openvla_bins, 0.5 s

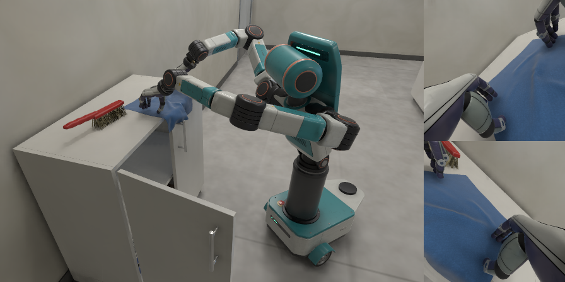R -166 -251 1380, 0 84 54, -98 -12 19, 45, tips 14 18 122, 21 79 123, 4 79 123, -12 79 120, -27 81 107. L -249 -141 1199, -20 75 63, 83 47 -31, 43, tips 15 -20 121, 21 -79 123, 4 -79 123, -12 -79 120, -28 -81 107. Camera 1350, 0 -84 -54

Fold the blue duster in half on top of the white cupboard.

130 131 123 128 113 118 139 129 126 127 128 128 128 128 128 128 128 128 128 128 128 128 142 138 120 107 145 99 147 128 131 128 128 128 128 128 128 128 128 128 128 128 128 128
